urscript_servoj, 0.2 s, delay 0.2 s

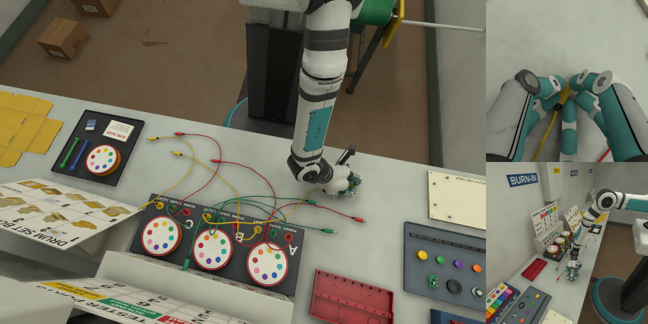R joints -18 75 88 -103 -47 132, 491 346 21, -18 68 -71, 98 3 -21, 18, tips 0 -17 147, 17 -5 147, 11 14 147, -7 15 146, -14 -8 146. Torso joints 850. Base. Camera 808 116 819, -37 -15 -92, -24 97 -6
servoj([-0.3133, 1.3093, 1.5300, -1.8058, -0.8265, 2.3016])
rq_move(225)
set_thumb([0.000, -0.017, 0.147])
set_index([0.017, -0.005, 0.147])
set_middle([0.011, 0.014, 0.147])
set_ring([-0.007, 0.015, 0.146])
set_little([-0.014, -0.008, 0.146])
set_torso([0.850])
set_base([0.000, 0.000, 0.0000])

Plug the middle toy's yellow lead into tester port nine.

servoj([-0.3132, 1.2600, 1.5724, -1.8121, -0.8299, 2.3093])
rq_move(228)
set_thumb([0.000, -0.016, 0.147])
set_index([0.015, -0.005, 0.147])
set_middle([0.009, 0.013, 0.147])
set_ring([-0.010, 0.013, 0.147])
set_little([-0.015, -0.005, 0.147])
